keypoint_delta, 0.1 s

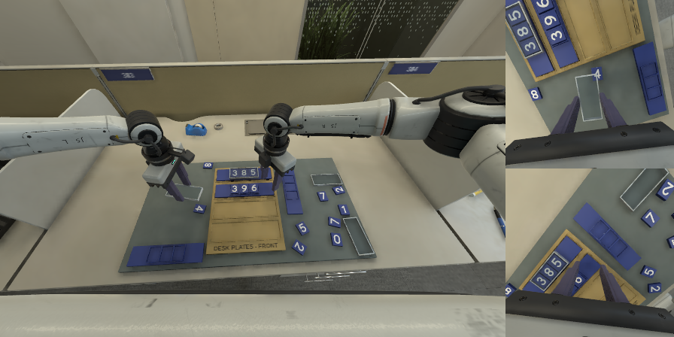R 61 500 332, 0 100 0, 59 1 -81, 49. L -234 492 290, 0 100 0, -16 0 -99, 48. Base. Head 0 52. Camera 573, 0 79 61, 100 0 0

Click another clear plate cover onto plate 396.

R534500504483500478521500522 L562499509505500509495500491 B500500500
